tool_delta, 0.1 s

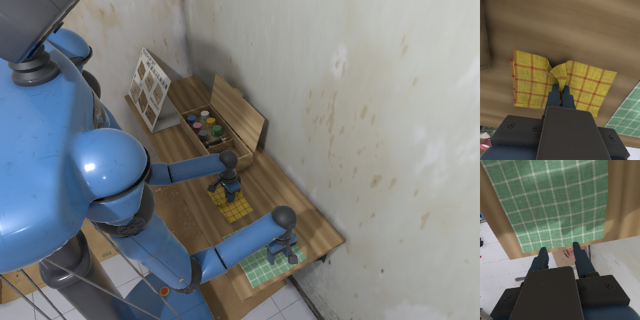R 121 1024 559, 0 100 0, 88 0 47, 50. L -53 1080 857, 0 100 0, 53 0 -85, 8. Base. Camera 1900, -1 71 71, 100 1 0

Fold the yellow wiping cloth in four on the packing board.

R500500500 L500500471500500500499 B500500500
